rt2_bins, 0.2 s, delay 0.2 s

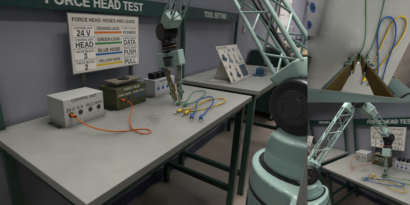R 643 -330 896, -20 -4 -98, -96 -22 20, 17. Camera -18 689 1234, 60 -74 -29, -78 -63 0

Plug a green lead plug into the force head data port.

0 128 128 124 127 129 129 230
